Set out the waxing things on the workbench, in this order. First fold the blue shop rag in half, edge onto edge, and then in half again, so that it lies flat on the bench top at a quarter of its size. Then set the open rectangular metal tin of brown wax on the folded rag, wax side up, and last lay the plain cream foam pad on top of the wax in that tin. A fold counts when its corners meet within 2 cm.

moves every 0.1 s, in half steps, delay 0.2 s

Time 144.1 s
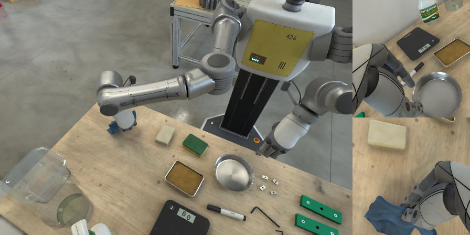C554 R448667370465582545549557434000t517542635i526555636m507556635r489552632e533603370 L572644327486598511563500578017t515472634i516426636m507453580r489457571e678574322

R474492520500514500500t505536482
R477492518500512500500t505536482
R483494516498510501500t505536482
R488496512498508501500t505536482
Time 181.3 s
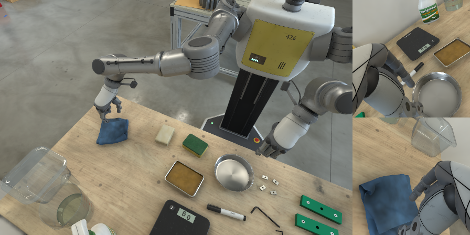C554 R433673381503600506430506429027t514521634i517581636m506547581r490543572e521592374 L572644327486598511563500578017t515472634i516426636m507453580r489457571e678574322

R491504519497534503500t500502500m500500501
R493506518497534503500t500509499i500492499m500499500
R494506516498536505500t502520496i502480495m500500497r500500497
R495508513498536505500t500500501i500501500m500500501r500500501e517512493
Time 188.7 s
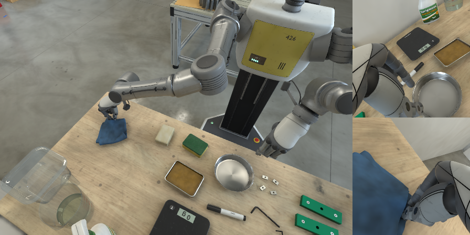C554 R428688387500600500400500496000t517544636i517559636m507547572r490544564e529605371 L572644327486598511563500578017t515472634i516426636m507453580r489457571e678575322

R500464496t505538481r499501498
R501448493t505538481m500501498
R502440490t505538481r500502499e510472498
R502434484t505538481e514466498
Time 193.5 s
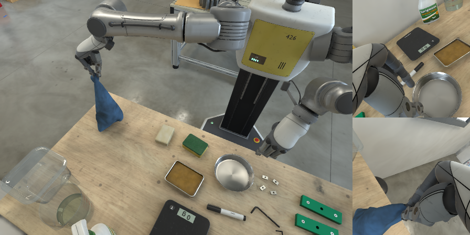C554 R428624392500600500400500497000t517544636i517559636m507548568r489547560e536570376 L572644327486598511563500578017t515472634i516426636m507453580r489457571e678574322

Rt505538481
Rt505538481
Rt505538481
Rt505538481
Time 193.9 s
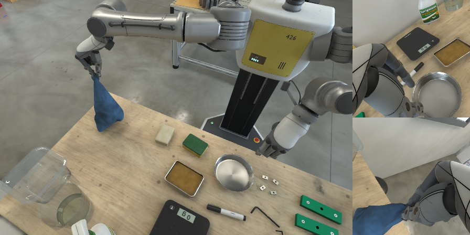C554 R428624392500600500400500497000t517544636i517559636m507548568r489547560e536570376 L572644327486598511563500578017t515472634i516426636m507453580r489457571e678574322

Rt505538481
Rt505538481
Rt505538481
Rt505538481
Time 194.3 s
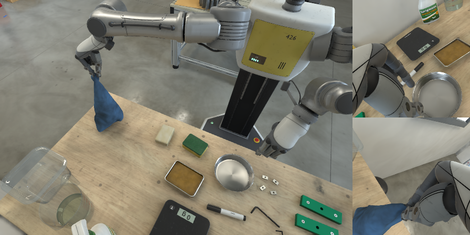C554 R428624392500600500400500497000t517544636i517559636m507548568r489547560e536570376 L572644327486598511563500578017t515472634i516426636m507453580r489457571e678574322

Rt505538481
Rt505538481
Rt505538481
Rt505538481
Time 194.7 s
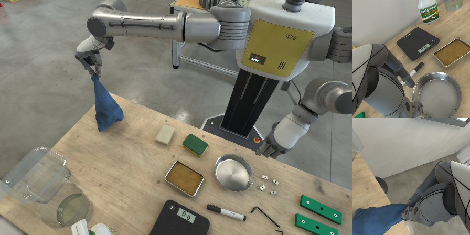C554 R428624392500600500400500497000t517544636i517559636m507548568r489547560e536570376 L572644327486598511563500578017t515472634i516426636m507453580r489457571e678574322

Rt505538481
Rt505538481
Rt505538481
Rt505538481
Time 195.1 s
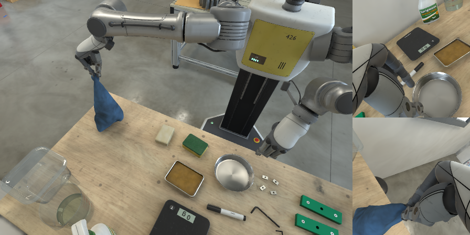C554 R428624392500600500400500497000t517544636i517559636m507548568r489547560e536570376 L572644327486598511563500578017t515472634i516426636m507453580r489457571e678574322

Rt505538481
Rt505538481
Rt505538481
Rt505538481
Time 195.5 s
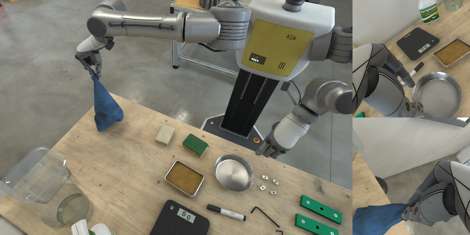C554 R428624392500600500400500497000t517544636i517559636m507548568r489547560e536570376 L572644327486598511563500578017t515472634i516426636m507453580r489457571e678574322

Rt505538481
Rt505538481
R501496502t505538481 L499498503t500501500i500499500
R504484500500492500500t505538481 L485496506503498503500t499504500i500495500
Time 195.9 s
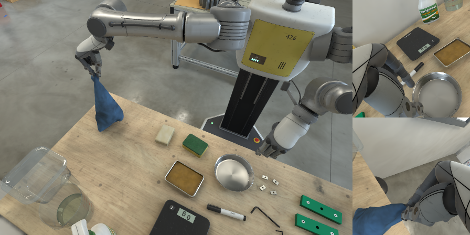C554 R428624392500600500400500497000t517544636i517559636m507548568r489547560e536570376 L572644327486598511563500578017t515472634i516426636m507453580r489457571e678574322

R506470499500484500500t505538481 L469496509506498508500t499505500
R510454498498478501500t505538481 L453494512510500513500
R512446497498472501500t505538481e502446525 L441494514512500517500
R519446494500466500500t505538481e506440530 L431492517515498520500
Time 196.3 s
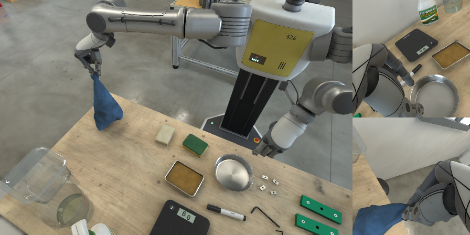C554 R429620391500600500401500489000t517544636i517559636m507548568r489547560e536564378 L567644328483598513562500578023t514476634i517422636m507453580r489457571e674576321

R524454494500464500500t505538481e506444530 L425492519516498522500
R519470494500464500500t505538481 L425492517516498522500
R512484497499464498500t505538481 L425492517516498522500
R510492498499464498500t505538481 L422494516516498522500
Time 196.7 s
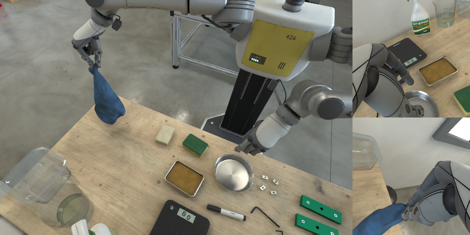C554 R432610390499600500405499469000t517544636i518559636m507548568r489547560e538554383 L554642331472593522562500579024t514477634i517421636m507453580r489457571e667580319

R510492498499462498500t505538481 L422494516514498522500
R512492497497462499500t505538481 L425494517514498522500e452534495
R513492499498464501500t505538481 L425492519517498523500e453534496
R514494498500464500500t505538481 L425492519517498523500
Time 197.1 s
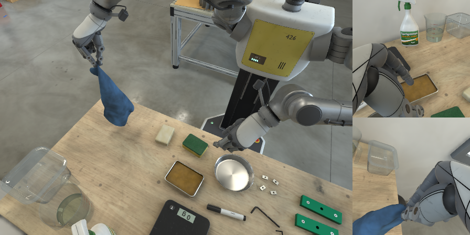C554 R435608388500600500419500442000t517544636i518559636m507548568r489547560e535544391 L535641334457584533561500579024t514477634i517421636m507453580r489457571e655588317

R515494496500464500500t505538481e478476529 L425494517517498523500
R514496496499464498500t505538481 L425496517516498522500
R514494498499464498500t505538481 L425496517514498522500
R516496497500462500500t505538481 L424498520515498524500
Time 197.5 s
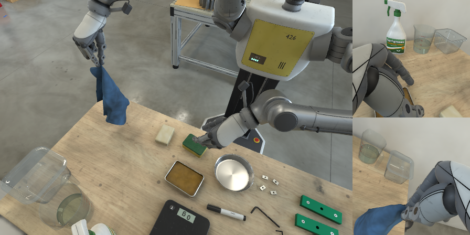C554 R437607387499600500435500424000t517544636i518559636m507548568r489547560e533540395 L520639338446574541560500580024t514477634i517421636m507453580r489457571e647593317

R515494496500462500500t505538481 L424500520517498523500
R515496496499464498500t505538481 L425506519517502523500
R515496496499464498500t505538481 L425510517517504523500
R517496495500464500500t505538481 L425514519518506523500
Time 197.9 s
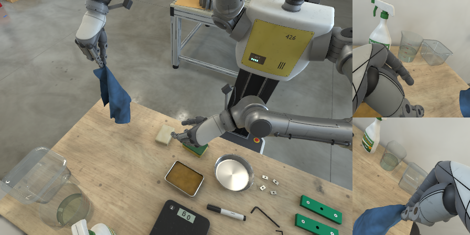C554 R440607386500600500457500410000t517544636i518558636m507548568r489547560e529536400 L503639341436560548560500580024t514477634i517421636m507453580r489457571e635603318

R517496495498464501500t505538481e478512499 L428516520518508523500
R517496495499464498500t505538481 L438514518515506520500
R515496496499464498500t505538481 L449512513512502517500
R517496495499464498500t505538481e475514498 L463508509508502514500
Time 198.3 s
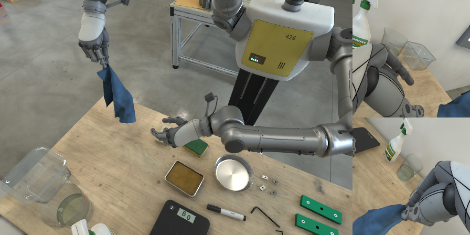C554 R443607385499600500486500401000t517544636i518558636m507548568r489547560e524536403 L485641346431541560565499576024t514477634i517421636m507453580r489457571e620616324

R518494497500464500500t505538481e477522488 L477504508507502510500
R518496497500464500500t505538481e479522492 L491502504503500507500
R517496495500462500500t505538481e476516499
R515496496499464498500t505538481e476512504
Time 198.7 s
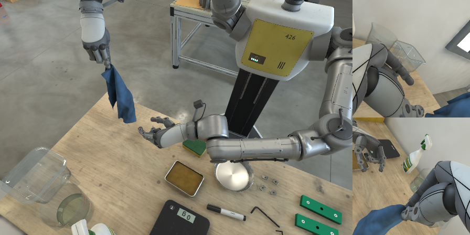C554 R446606384499600500513500401000t517544636i518558636m507548568r489547560e520538402 L477643348430532563567499574024t514477634i517421636m507453580r489457571e615628329

R516496497499464498500t505538481e477510503
R517498495500464500500t505538481e480512500
R517496495500464500500t505538481e482512499
R517496495500464500500t505538481e480514500
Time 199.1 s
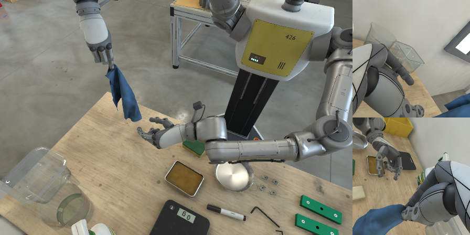C554 R448606383500600500536500407000t517544636i518558636m507548568r489547560e518539403 L476643348429531563566500575024t514477634i517421636m507453580r489457571e615628329

R515496496500464500500t505538481
R515496496500468500500t505538481
R514496496500474500500t505538481
R512496497500482500500t505538481
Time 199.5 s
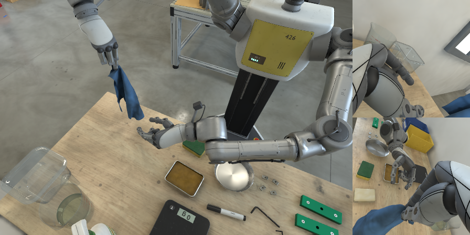C554 R451606381500600500559500419000t517544636i518558636m507548567r489547560e515541403 L476643348429531563566500575024t514477634i517421636m507453580r489457571e615628329

R508498499500488500500t505538481
Rt505538481
Rt505538481
Rt505538481
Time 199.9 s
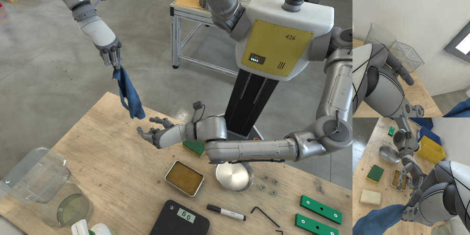C554 R453605380500600500571500429000t517544636i518557636m507548567r489547560e514542403 L476643348429531563566500575024t514477634i517421636m507453580r489457571e615628329

Rt505538481
Rt505538481
Rt505538481
R506496499t505538481 L506496504
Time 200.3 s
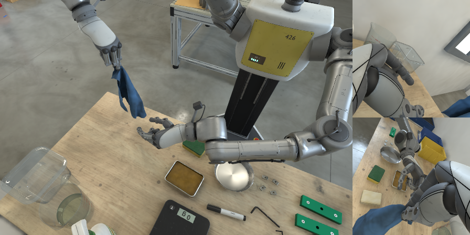C554 R453605381500600500571500429000t517544636i518557636m507548567r489547560e514542403 L476643348429531563566500575024t514477634i517421636m507453580r489457571e615628329

Rt505538481 L507494506
Rt505538481 L507494506
R505498502t505538481
Rt505538481
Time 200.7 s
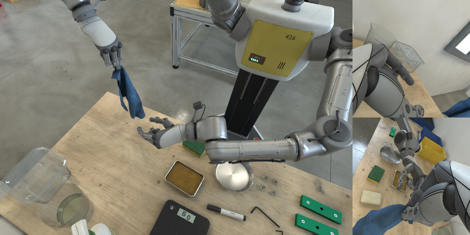C554 R453605380500600500571500429000t517544636i518557636m507548567r489547560e515542402 L477643348429531563566500575024t514477634i517421636m507453580r489457571e615627328

Rt505538481
Rt505538481
Rt505538481
Rt505538481
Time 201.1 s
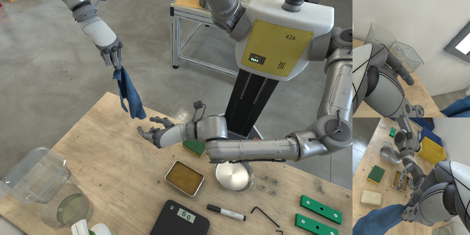C554 R453605380500600500571500429000t517544636i518558636m507548567r489547560e515542402 L477643348429531563566500575024t514477634i517421636m507453580r489457571e615627328

Rt505538481
Rt505538481
Rt505538481
Rt505538481
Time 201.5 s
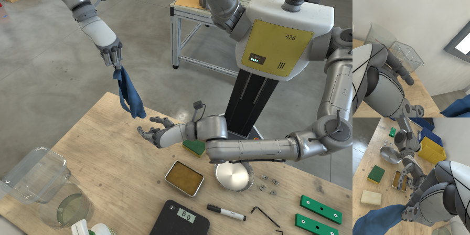C554 R453605380500600500571500429000t517544636i518558636m507548567r489547560e515542402 L477643348429531563566500575024t514477634i517421636m507453580r489457571e615627328

Rt505538481
Rt505538481
Rt505538481
Rt505538481
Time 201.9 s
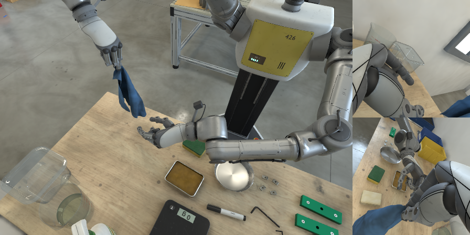C554 R453605380500600500571500429000t517544636i518558636m507548567r489547560e515542402 L477643348429531563566500575024t514477634i517421636m507453580r489457571e615627328

Rt505538481
Rt505538481 L501498508t501496500i500504500
Rt505538481 L494502516503498503500t501494500i500506500
Rt505538481 L485506526505498507500
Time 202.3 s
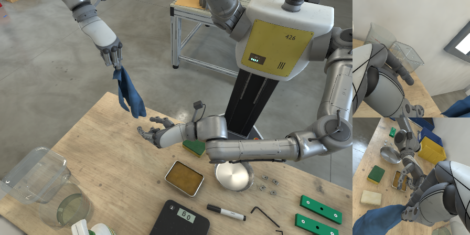C554 R453605380500600500571500429000t517544636i518558636m507548567r489547560e515542402 L477643348429531563566500575024t514477634i517421636m507453580r489457571e615627328

Rt505538481 L477508534505498507500t501496500i500506500
Rt505538481 L473510538508496508500t501496500i500505500e466506523
Rt505538481 L467510545508496509500e456486525
Rt505538481 L465514545508496509500t500495499i500506498r500500499e449468528
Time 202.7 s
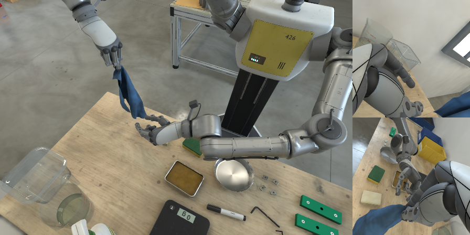C554 R453605380500600500571500429000t517544636i518558636m507548567r489547560e515542402 L471645354427525563565500576013t515470634i517430636m507453580r489457571e610628332

Rt505538481 L466512543508496508500t500501500i500501500r501500500e446474532
Rt505538481 L464510537504496505500t499500500i500501500e455498537
Rt505538481 L464508542t500495499i501506499m500500499r500500499e455516541
Rt505538481 L465508539t500499500i499499500m500500501r499500500e457514542
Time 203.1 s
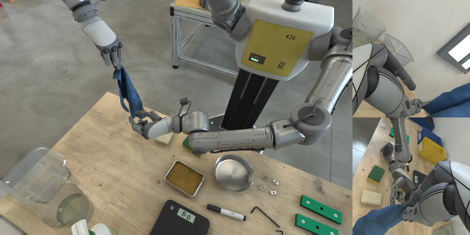C554 R453605380500600500571500429000t517544636i518558636m507548567r489547560e515542402 L463648361424518563564499577009t516468634i517433635m507453580r490457571e602623336

Rt505538481 L471506534e462506538
Rt505538481 L479502527m500500501r500500501e468500531
Rt505538481 L486500519i500498500e477496523
Rt505538481 L493500514e483494516
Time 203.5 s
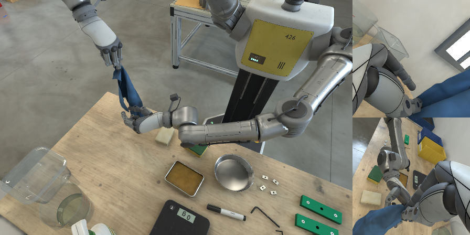C554 R453605380500600500571500429000t517544636i518558636m507548567r489547560e515541402 L455650369424517563564500577008t516467634i516432635m507453581r489457571e592625345

R504496500500498500500t505538481 Le491494508
Rt505538481
Rt505538481
Rt505538481
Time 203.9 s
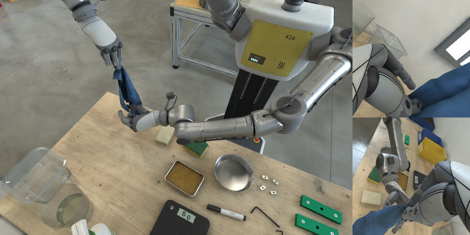C554 R453605380500600500571500430000t517544636i518558636m507548567r489547560e515542402 L453650370424518563564500577009t516467634i517432635m507453581r489457572e590625347

Rt505538481 Lt500499500
Rt505538481 Lt501496500i500504500
Rt505538481
Rt505538481 Lt500496500i500504500
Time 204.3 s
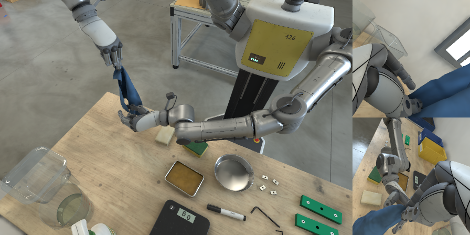C554 R453605380500600500571500430000t517544636i518558636m507548567r489547560e515542402 L453650370424518563564499577007t516466634i517432635m507453581r489457572e590625347

Rt505538481 Lt500497500i500504500
Rt505538481 Lt500497500i500504500
Rt505538481 Lt500497500i500504500
Rt505538481 Lt501497500i501504500
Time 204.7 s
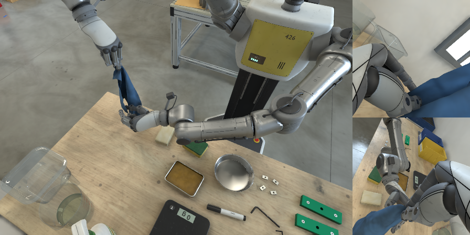C554 R453605380500600500571500430000t517544636i518558636m507548567r489547560e515542402 L453650370424518563564499577000t517461634i517438635m507453581r489457572e590625347

Rt505538481 Lt501497500i501505500
Rt505538481 Lt501497500i501505500
Rt505538481 Lt500497501i500505500
Rt505538481 Lt501496500i501506499
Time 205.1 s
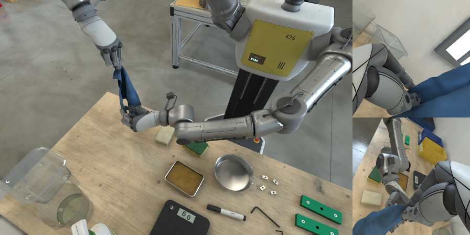C554 R453605380500600500571500430000t517544636i518558636m507548567r489547560e515542402 L453650370424518563564499577000t517459634i518442636m507453581r489457572e590625347

Rt505538481 Lt501494500i501506498
Rt505538481 Lt501493499i500502499
Rt505538481 Lt502486495i502514495m500500498r500500499
Rt505538481 Lt503474488i505527488m500500496r500500497
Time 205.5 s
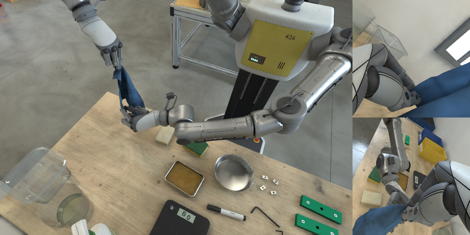C554 R453605380500600500571500430000t517544636i518558636m507548567r489547560e515542402 L453650370424518563564499577000t517457636i518442636m507453581r489457572e590625347

Rt505538481 Lt505464481i508537480
Rt505538481 Lt505464482m500500496r500500497
Rt505538481 Lt504464482m500500497r500500497
Rt505538481 Lt504464482m500500497r500500497
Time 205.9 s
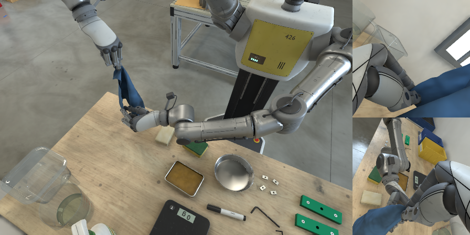C554 R453605380500600500571500430000t517544636i518558636m507548567r489547560e515542402 L453650369424518563564499577000t517457635i518444636m507453576r489457568e590625347

Rt505538481 Lt504464482m500500497r500500497
Rt505538481 Lt504465482m500500497r500499497
Rt505538481 Lt504465483m500500497r500499497
Rt505538481 Lt504465482m500500497r500499497
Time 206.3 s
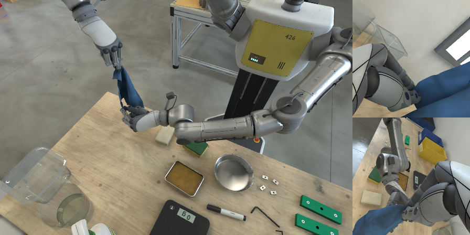C554 R453605380500600500571500430000t517544636i518558636m507548567r489547560e515542402 L453650370424518563564499577000t517457635i518443636m507453572r489456564e590625347

Rt505538481 Lt504465482m500499497
Rt505538481 Lt504465482r500499498
Rt505538481 Lt504465482m500499498
Rt505538481 Lt504465483r500498499
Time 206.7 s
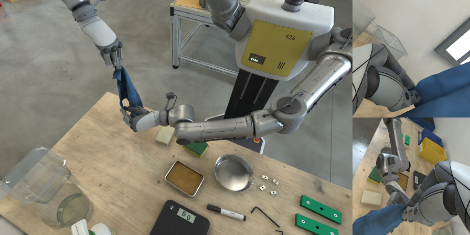C554 R453605380500600500571500430000t517544636i518558636m507548567r489547560e515542402 L453650370424518563564499577000t517457635i518443636m507452569r489455561e590625347

Rt505538481 Lt504465482
Rt505538481 Lt504465482
Rt505538481 Lt504465482
Rt505538481 Lt504465482
